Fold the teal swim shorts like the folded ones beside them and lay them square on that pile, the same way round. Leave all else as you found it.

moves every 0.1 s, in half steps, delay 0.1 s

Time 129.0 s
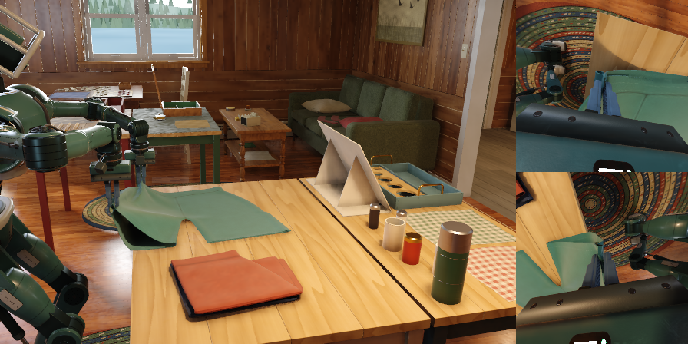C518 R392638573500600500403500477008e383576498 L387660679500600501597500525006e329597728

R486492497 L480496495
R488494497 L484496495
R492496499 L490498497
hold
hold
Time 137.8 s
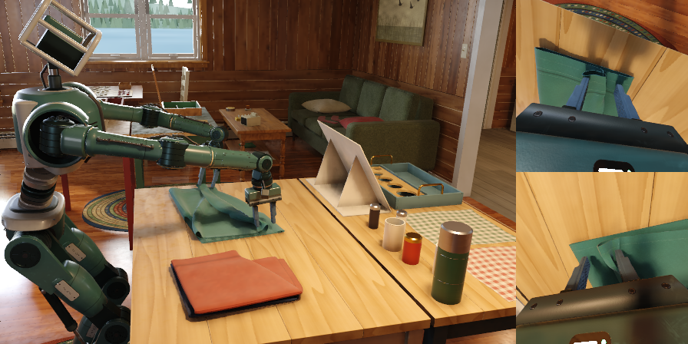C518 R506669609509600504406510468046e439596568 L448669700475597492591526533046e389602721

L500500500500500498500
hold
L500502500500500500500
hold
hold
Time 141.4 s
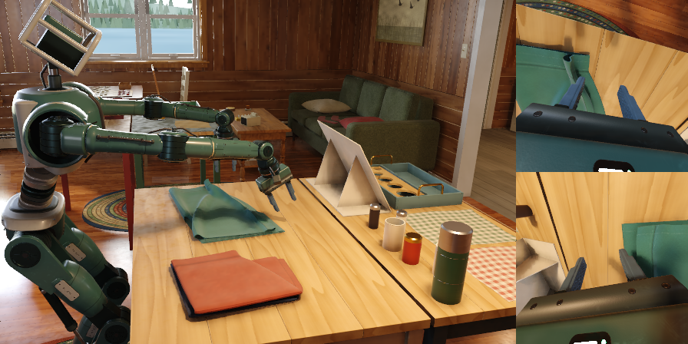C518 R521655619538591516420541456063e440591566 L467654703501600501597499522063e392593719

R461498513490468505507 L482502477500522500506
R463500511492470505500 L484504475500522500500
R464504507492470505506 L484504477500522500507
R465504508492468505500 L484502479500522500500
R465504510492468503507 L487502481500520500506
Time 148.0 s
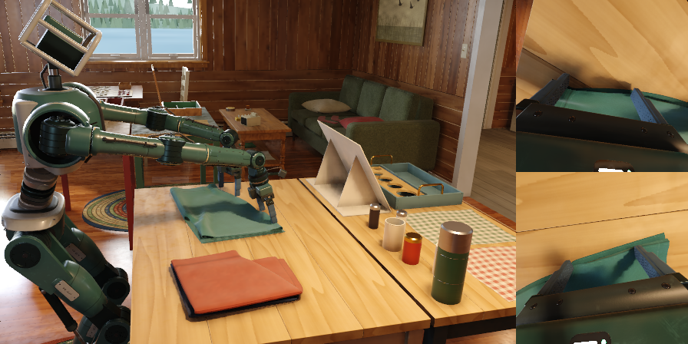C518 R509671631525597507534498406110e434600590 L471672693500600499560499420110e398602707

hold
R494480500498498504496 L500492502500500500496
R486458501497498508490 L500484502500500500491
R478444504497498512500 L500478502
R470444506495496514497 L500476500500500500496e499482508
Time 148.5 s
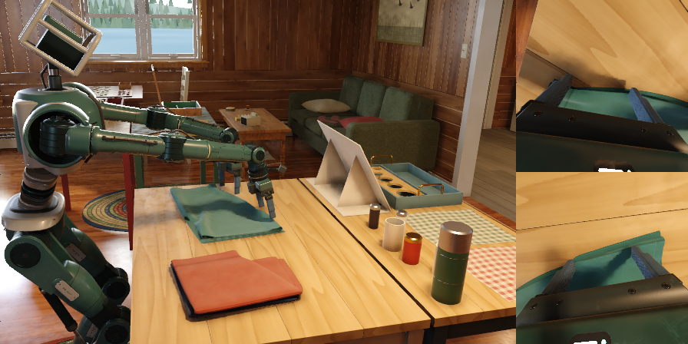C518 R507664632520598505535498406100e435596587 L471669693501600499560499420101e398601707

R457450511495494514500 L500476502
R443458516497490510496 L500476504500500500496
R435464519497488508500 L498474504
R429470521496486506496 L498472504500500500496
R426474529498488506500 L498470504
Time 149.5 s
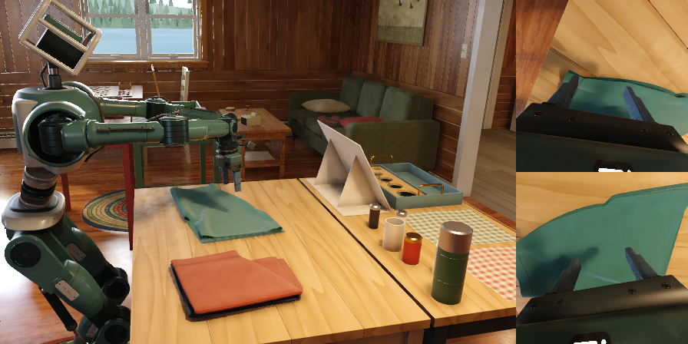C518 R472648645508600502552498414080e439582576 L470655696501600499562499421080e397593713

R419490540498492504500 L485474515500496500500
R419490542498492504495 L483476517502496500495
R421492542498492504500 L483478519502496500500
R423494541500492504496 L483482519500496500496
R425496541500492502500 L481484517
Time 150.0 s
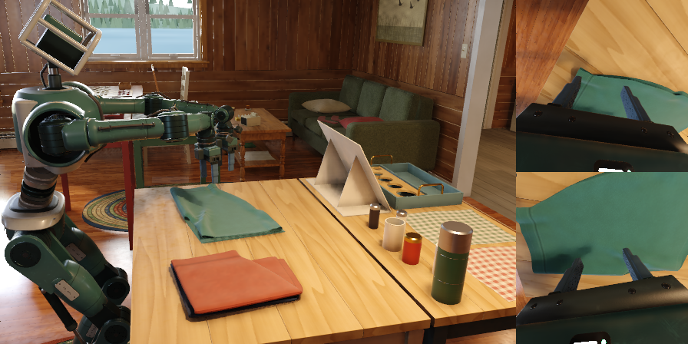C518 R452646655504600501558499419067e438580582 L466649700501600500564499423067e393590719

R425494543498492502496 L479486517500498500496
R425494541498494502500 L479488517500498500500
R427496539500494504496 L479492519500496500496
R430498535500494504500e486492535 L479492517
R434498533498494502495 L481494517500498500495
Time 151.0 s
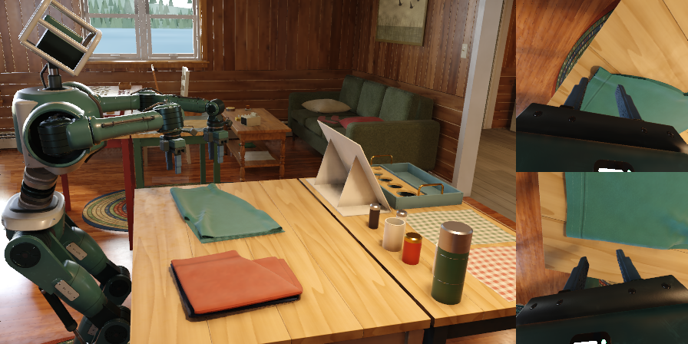C518 R418645673501600500566499425050e430578600 L456645709501600500567499426050e383588730

hold
hold
hold
B500499496
B501498485
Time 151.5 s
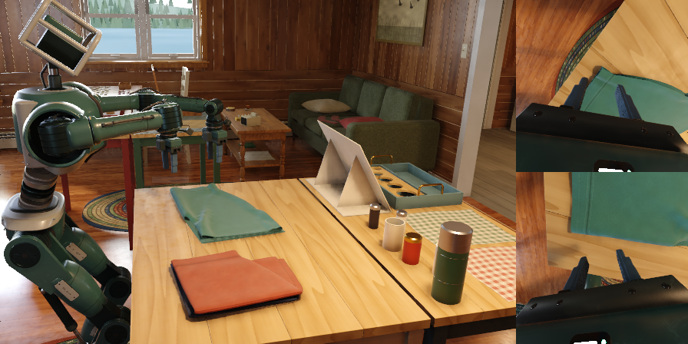C518 R416644673501600500566499425050e430578601 L456645709501600500567499426050e383588730

B502496468
B504493452
B505491439
L502500498 B505490431
B505490429
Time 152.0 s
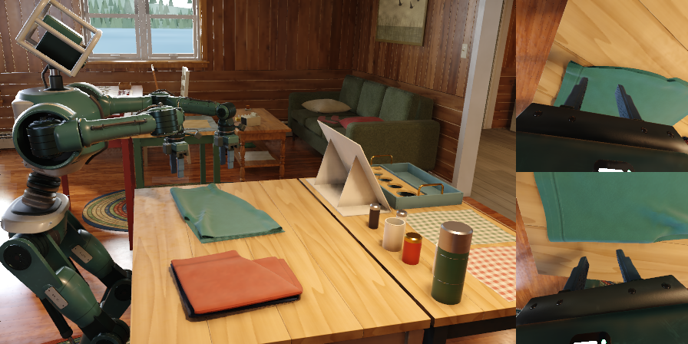C518 R428644655501600500551500414050e429578581 L474645683501600500553499415050e406588716

R498500500500498500500 B505490431
B505491438
B504492449
R500500502 B503495463
B501497480
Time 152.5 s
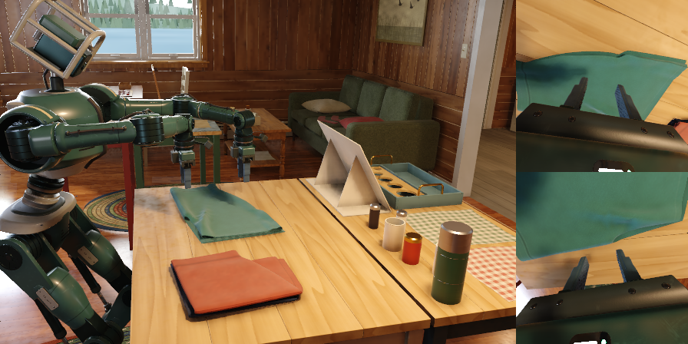C518 R438644631501600500533500406050e423578559 L488645649501600500534500406050e428588696

hold
hold
hold
hold
R500504500 L500504500
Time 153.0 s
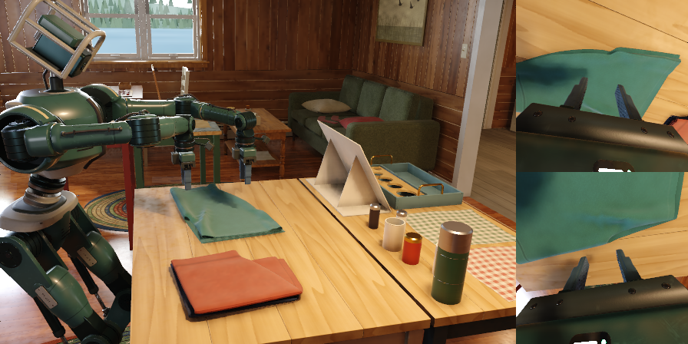C518 R438645630501600500533500405050e423578558 L488645647501600500534499406050e429588695

R502522502 L502520502
R506542502 L506538504
R510552501 L508550503
R510552499 L510552503
R508550499500502500500 L508550503
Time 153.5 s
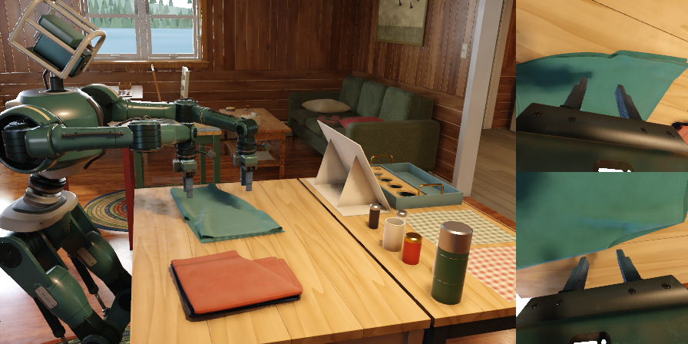C518 R439654630501600500532500405050e423584559 L490654648501600500533499406050e429592693

R506550502 L508550503
R508552501 L508550503
R510548501 L506548502
R506532502 L504530502500500500500
hold
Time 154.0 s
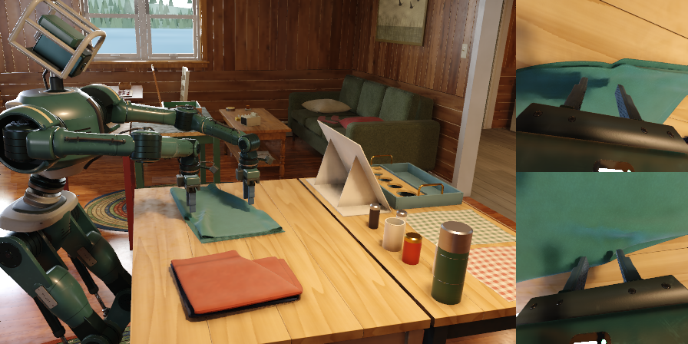C518 R441666630500600500532500405050e422591561 L491666649501600500533500406050e430598691

R498500500500500500500
hold
L500500500
R502504500 L500506500
R504510502 L498510498
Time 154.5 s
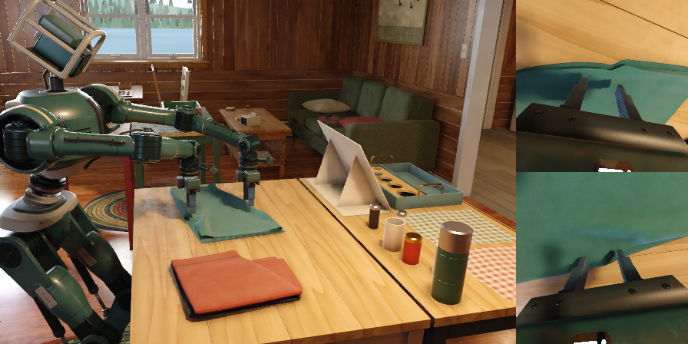C518 R441666630500600500532500405050e422591561 L491666649501600500533499406050e430598691

R502512502 L498514498
R502512502 L498514498
R502512502 L500514500
R502512502 L500512498
R502512502 L500510498
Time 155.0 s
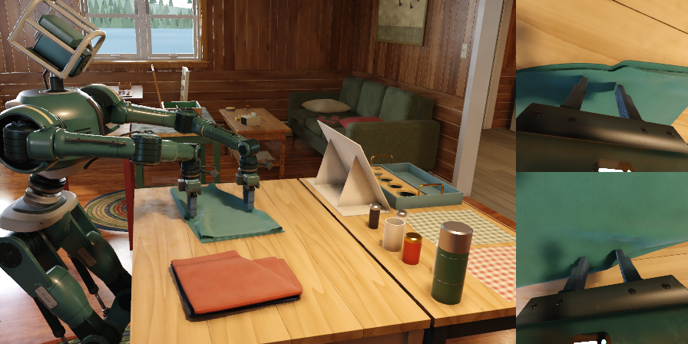C518 R442670631500600500532499405050e422593563 L491670648501600500533500406050e430600690

R502512500 L498510500
R502512500 L498512500
R504512502 L500512500
R504512502 L500512498
R502512500 L500512500
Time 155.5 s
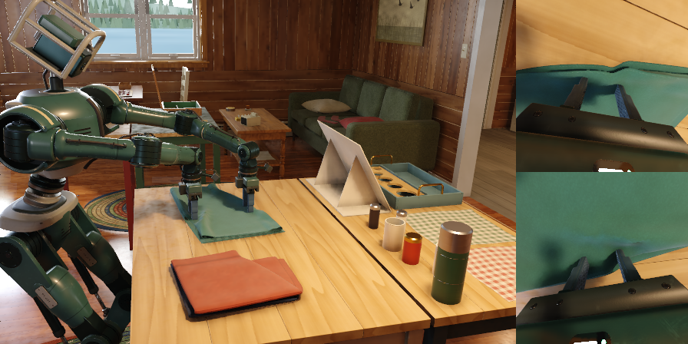C518 R443673631500600500531500405050e421595564 L491673648501600500533499406050e429601689

R502512500 L498512500
R502512502 L498512500
R500500500 L500500500
hold
hold
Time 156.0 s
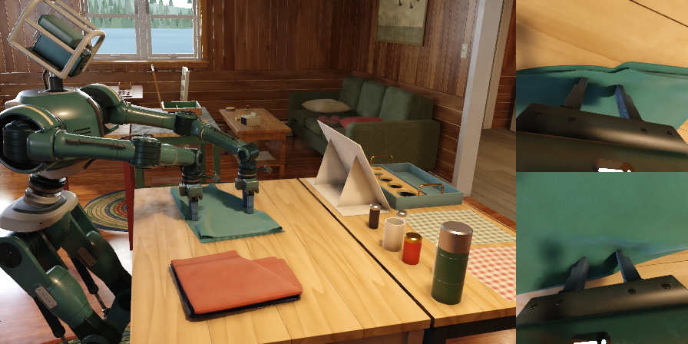C518 R443673631500600500532500405050e421595564 L491674648501600500533499406050e429602689

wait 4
R500504500 L500504500
hold
R500506500 L498506500
hold
L500508500
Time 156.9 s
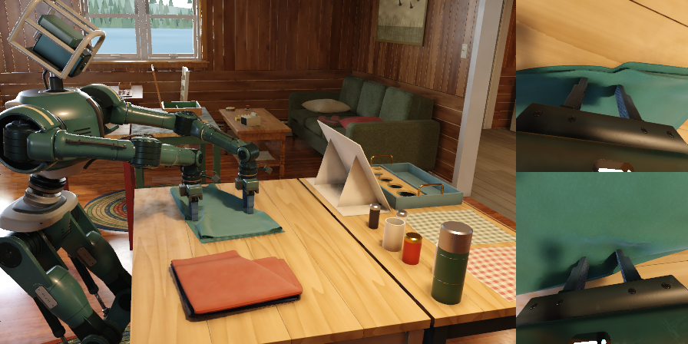C518 R443674631500600500532500405050e421595564 L491674648501600500534499406050e429602689

R500506500
hold
R500508500500500502496 L498508500500502502496
hold
R500506500500500500496 L500510500
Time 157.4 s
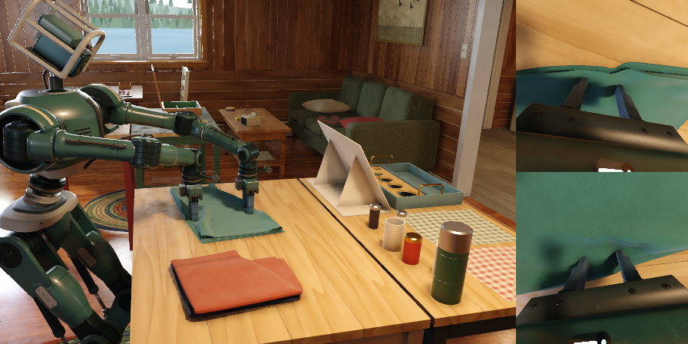C518 R443674631500600500532500405047e421595564 L491674648501600500533500406046e429602689

hold
R500508500498500500495 L500508502500500500495
hold
R500506498500500502495 L498510502500500500495
hold
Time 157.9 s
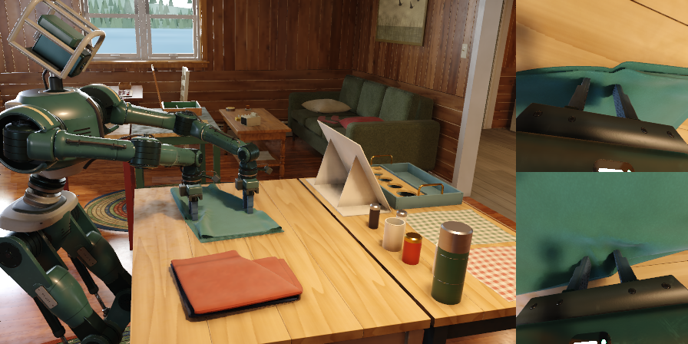C518 R443674631500600499532499405038e421595564 L491674648501600500533499406038e429602689

R500508498500500500495 L500508502500500502495
hold
R500508500498500500495 L500510500500500500495
hold
R500506500500500502495 L498510502500500500495
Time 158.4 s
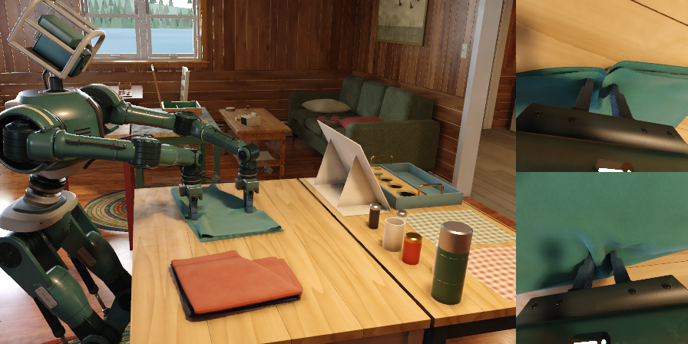C518 R443674631501600499532499405029e421595564 L491674648501600500533499406029e429602689

hold
R500508498500500500495 L500510502500500502495
hold
R500508498500500502495 L500508500500500502494
hold
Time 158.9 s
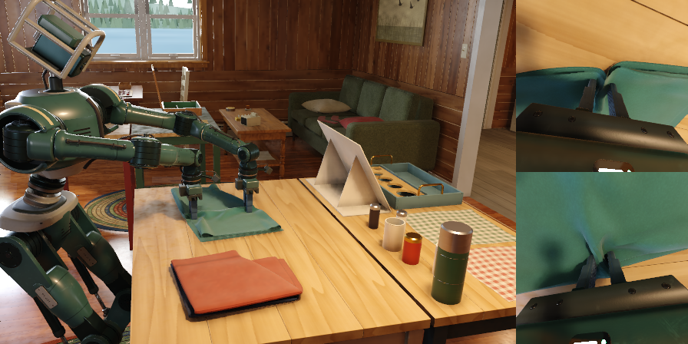C518 R443674631501600500532500405018e421595564 L491674648501600499533499406018e429602689

R500508500498500502494 L500510500500500500494
R500508500498500500500
R500508500500500500495 L500510502500500500495
hold
R502508498500500502495 L500510502500500500494
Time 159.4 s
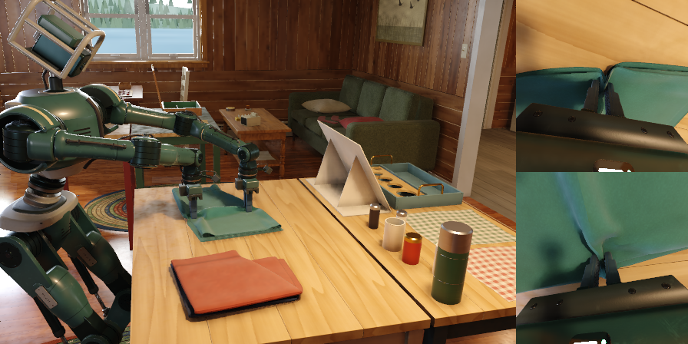C518 R443673631500600500532500405012e421595564 L491674648501600499533499406012e429602689

hold
R500508498498500500495 L500508502500500500495
R500508498498500500495 L500510502500500502495
hold
hold
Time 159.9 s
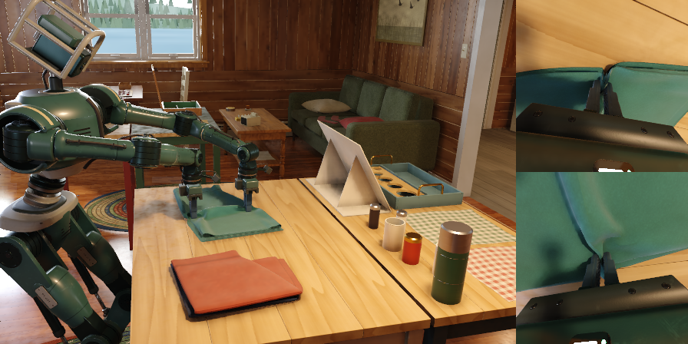C518 R443673631501600500532499405008e421595564 L491674648500600499533499406008e429602689

hold
L500508502
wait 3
R500496498 L502498502
R500484498 L502486502
R500472498 L502472502
R500464500 L500462502
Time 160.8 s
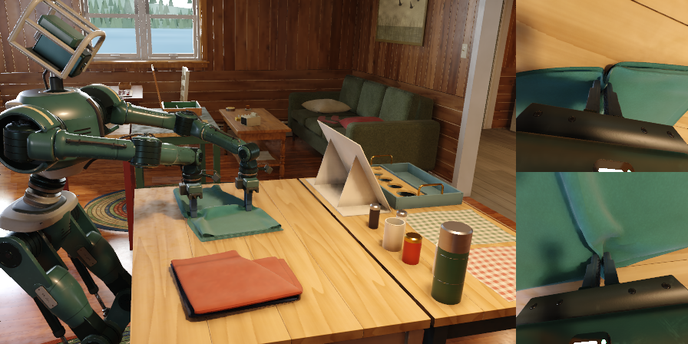C518 R443671631500600499532499405008e421594563 L491672648500600499533499406008e429601690

R502460500 L500458500
R502460500 L500460500
R500458498 L500458500
R500458500 L500460502
R500458500 L502462500
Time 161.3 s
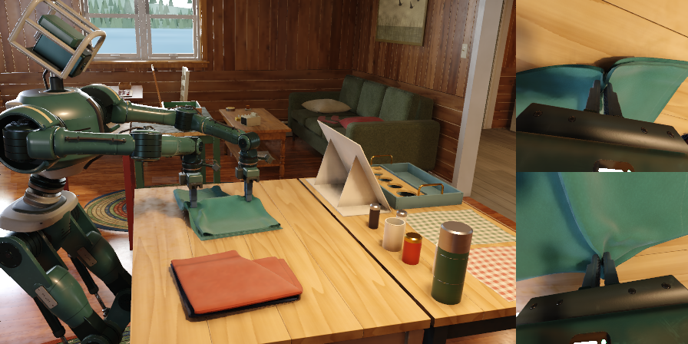C518 R443661631500600499532499405008e422587562 L491661648500600499533499406008e429597692

R500460500 L502464500
R500466500 L500466498
R498472500 L498470500
R498484500 L500482500
R500494500
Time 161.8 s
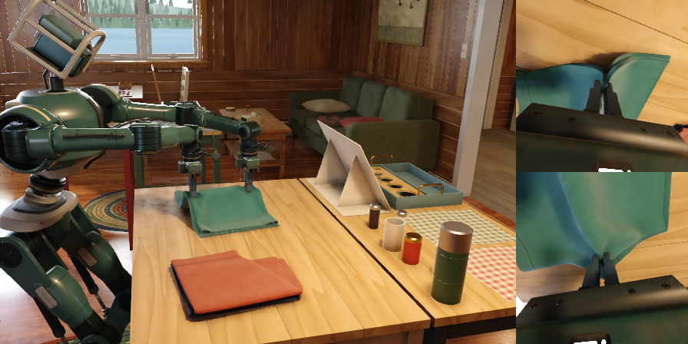C518 R443652631500600499532499405008e422583561 L491653648500600499533499406008e430593693

hold
hold
hold
R496490504504500502500 L496490502504500500500
R495478508506500504500 L494478506506498502500
R493470511508500503500 L491470513508498501500
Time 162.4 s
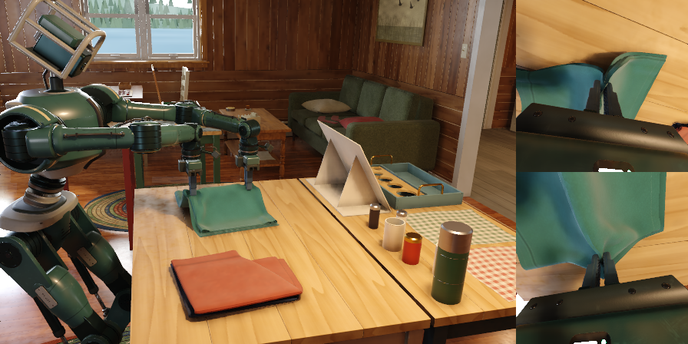C518 R443651632499600501532501405008e423583560 L490651649500600501533501406008e430592693

R489468515510498503500 L489468517510498503500e500476504
R487466517510498503500 L487466519510498503500e502472504
R485464517510498503500 L485464519510498505500
R483464519510498505500 L484462523510498505500
R483462521512498505500 L484460523512498505500
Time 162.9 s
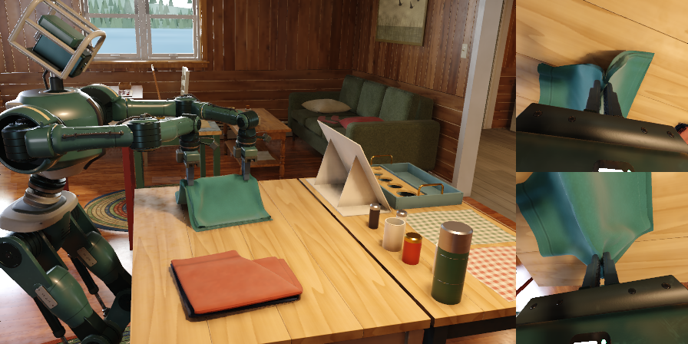C518 R439642636496599509533510406008e423580559 L487643653497600509534510407008e429587694

R482460523512498505500 L482458525512498505500
R480458525512500505500 L478458530514498505500
R478458528512500505500 L476456532514498505500
R476456532514498505500 L474456532514498505500
R476454532514498505500 L474454532514500505500e489460515
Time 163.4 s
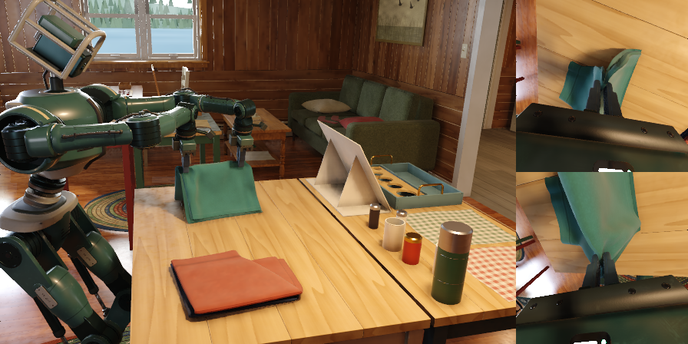C518 R434632642492598520533522408008e423578558 L482632661492598521535522409008e428581697

R474454532514498505500 L474454534514498505500e487448515
R474452532514498505500 L472452534512498505500e485446515
R474452536514498505500 L470454536512498505500e483442513
R475454538514498505500 L471456538514498505500e481444511
R473454538514498505500 L472454536514498505500e480444507
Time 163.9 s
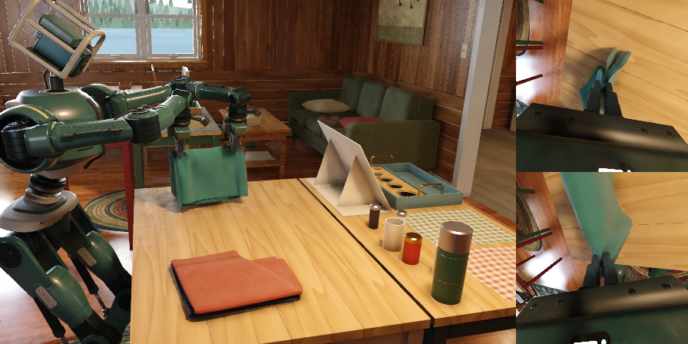C518 R428620651487594532533535412008e422575561 L475620670488594532535534413008e424567701

R474454534514498505500 L472456536514498505500e478448508
R472456534512498505500 L471456538512498505500e476448508
R472458534512498505500 L471456538512498505500e476454508
R472460532512498505500 L472458536512498505500e476458506
R474462530512498505500 L474460532512498505500e480470507
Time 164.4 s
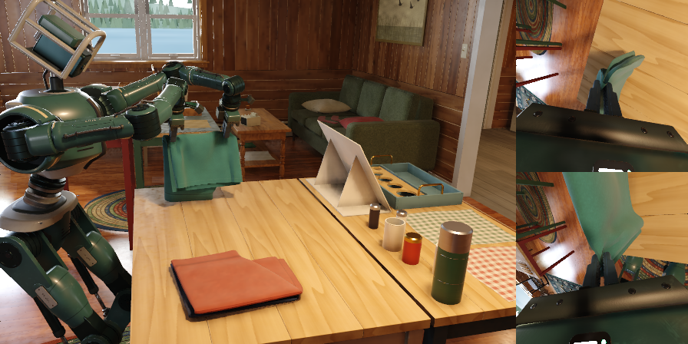C518 R421608660482589542533546417008e421573564 L467609679484589542535545418008e417555704

R474462530512498505500 L474462530512498505500e483480509
R476464530510500503500 L476464530510498503500e483484511
R476466528510500503500 L478466528510498503500e480476505
R478470524510498503500 L480468525510500503500e480470501
R479474519508498503500 L483472521508500503500e482470497
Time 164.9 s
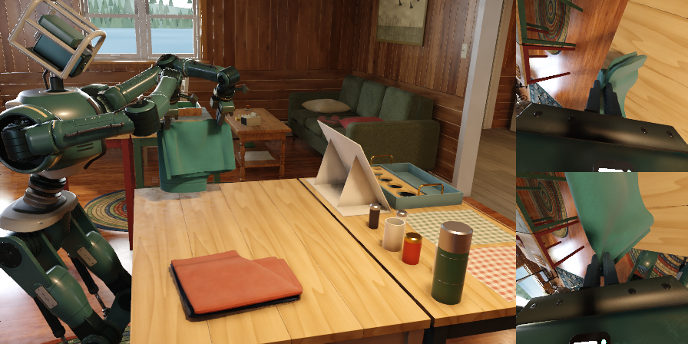C518 R414599668479584550532554423008e420571568 L461600687480584550534554423007e412549706

R489482513 L491482513e490480497
R494494506502500502500
L500498502502500500500
R500500498 L500500500
hold
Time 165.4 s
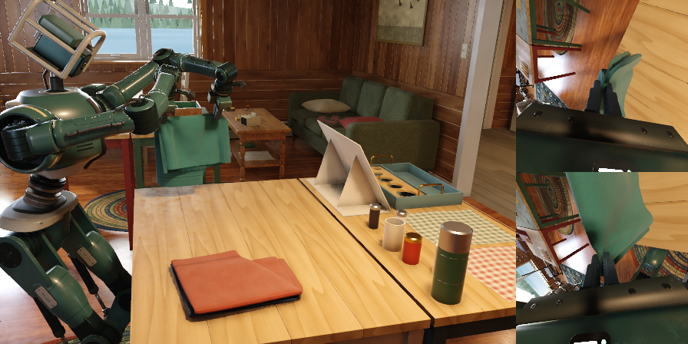C518 R412596670477582552532557424008e420571569 L459597690479582553534557425007e411546706

hold
hold
hold
hold
hold
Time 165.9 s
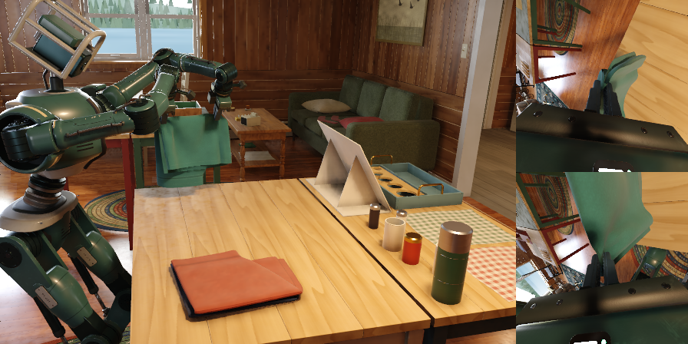C518 R412596670477582552532557424008e420571569 L459597690479582553534557425007e411546706

hold
hold
hold
hold
hold
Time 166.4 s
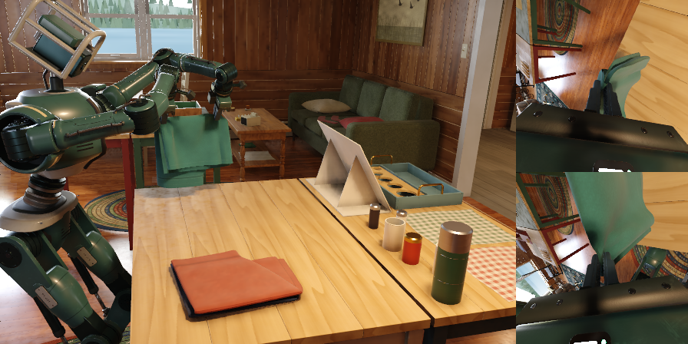C518 R412596670477582552532557424008e420571569 L459597690479582553534557425007e411546706

hold
hold
hold
hold
hold
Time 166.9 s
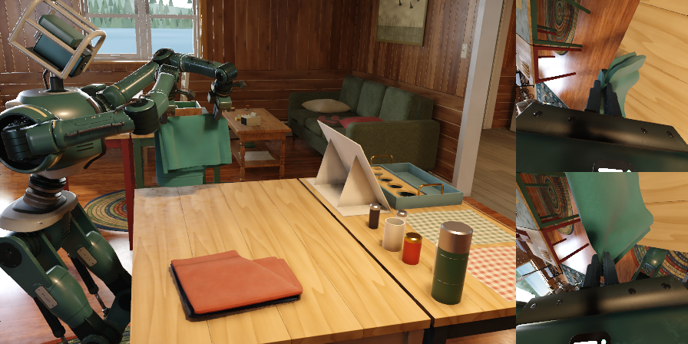C518 R412596670477582552532557424008e420571569 L459597690479582553534557425007e411546706

hold
hold
hold
hold
hold
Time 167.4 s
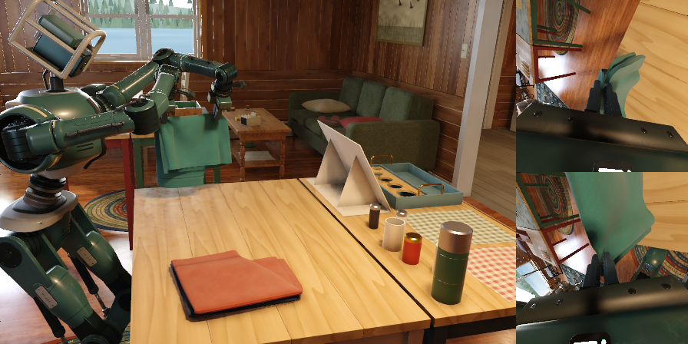C518 R412596670477582552532557424008e420571569 L459597690479582553534557425007e411546706

hold
hold
hold
B500499500
B502496500
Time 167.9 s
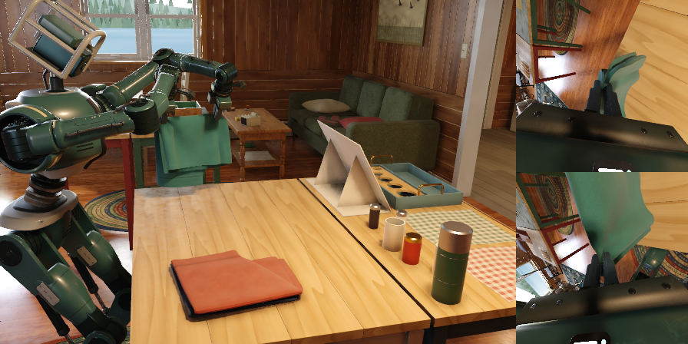C518 R412596670477582552532557424008e420571569 L459597690479582553534557425007e411546705

B504492500
R500498498 B505487499
B507483499
B508480499
B510477499
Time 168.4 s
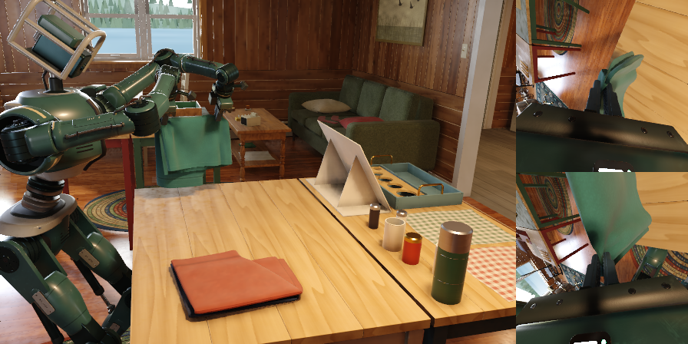C518 R414596663477582552532557424008e422571562 L461597683479582553534557425007e413546698

B511473498
B513470498
B513467499
B514465499
B515463498
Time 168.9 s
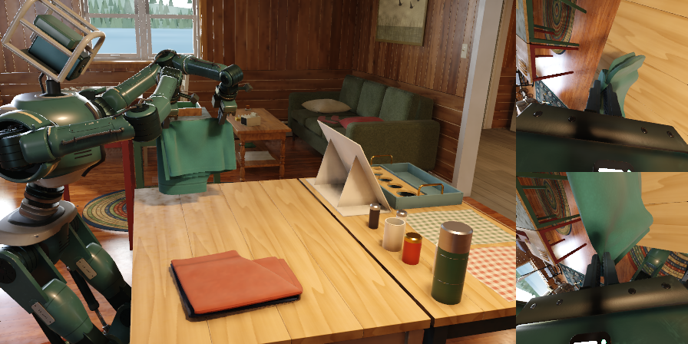C518 R419596647478582553531557424008e426571545 L466597667479582553533557425007e418546681

B516461498
B517460498
B517460498
B517460498
B516461498
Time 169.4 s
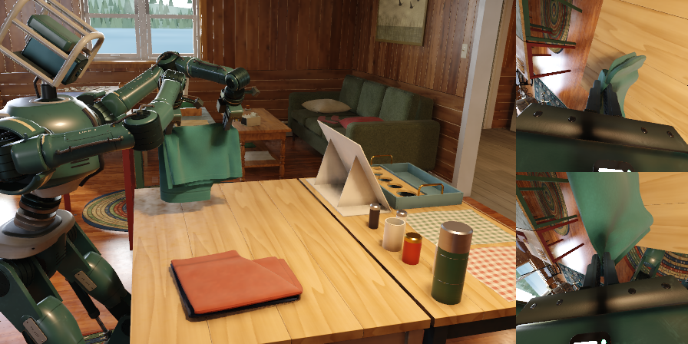C518 R425596625478582553531557424008e432571522 L472597645480582553533557424007e425546659

B516461498
B515462498
B515464498
B514466498
B513468498
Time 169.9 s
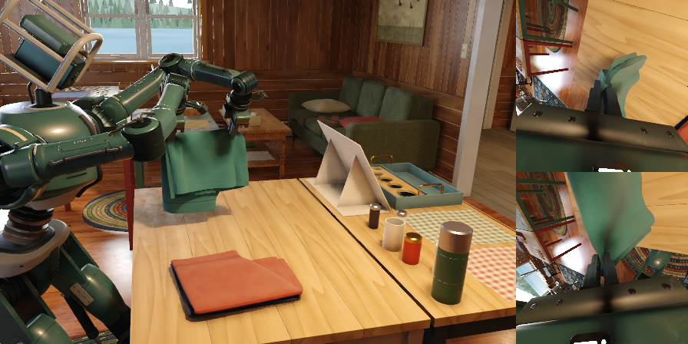C518 R431596604478582553530557424008e437571502 L478597623480582553532557424007e431546638

B512471499
B511475499
B510478499
B508481499
B506485499
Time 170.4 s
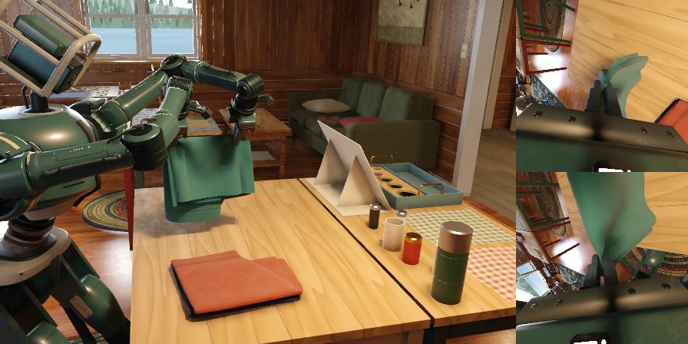C518 R435596590479582553530557424008e440571488 L483597608480582553532557424007e435546625

B504489499
B503493500
hold
hold
B500499500
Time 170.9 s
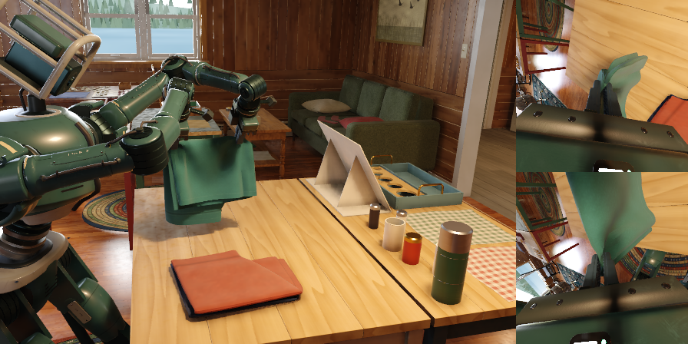C518 R436596585479582553530557424008e441571484 L484597604480582553532557424007e436546621

B501498500
B501497499
B502496499
B502495500
B502494500
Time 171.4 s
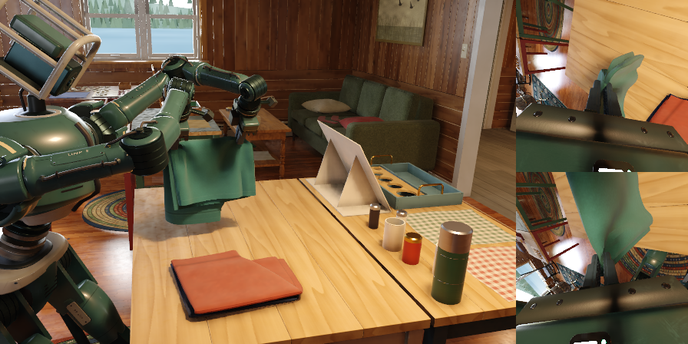C518 R437596584479582553530557423008e441571483 L484597602481582553532557424007e436546619

B502493500
B503493500
B504492500
B504492499
B504491499
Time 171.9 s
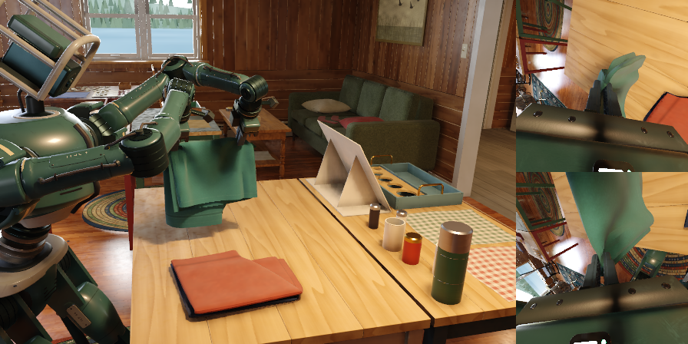C518 R438596580479582553529557423008e442571479 L485597598481582553532557424007e438546615

B504491499
B504490500
B504490500
B504490500
B504490499
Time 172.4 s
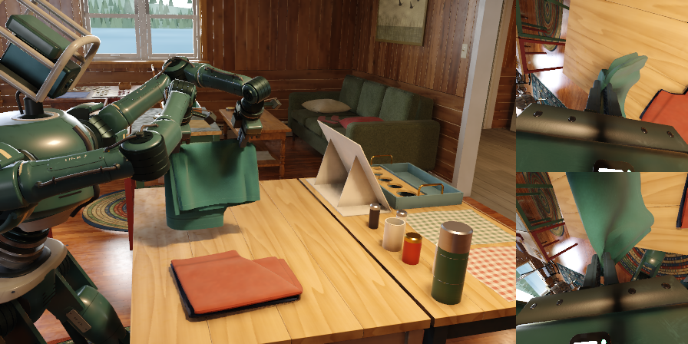C518 R439596574479582553529557423008e444571473 L487597593481582553532557424007e439546610

B504490499
B504489499
B504489500
B504490500
B504491500
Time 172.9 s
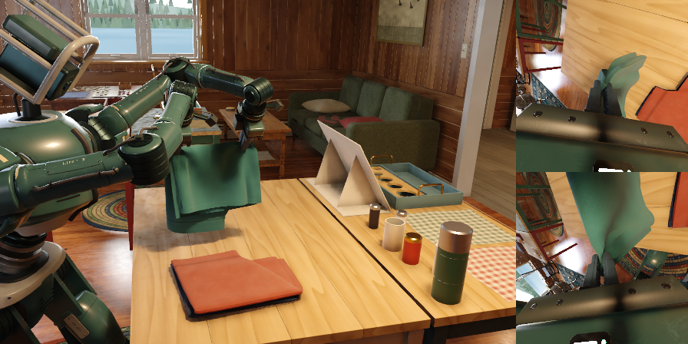C518 R441596569479582553529557423008e445571467 L488597587481582553531557424007e440546604

B504491499
B504491499
B504491499
B504491500
B503492500
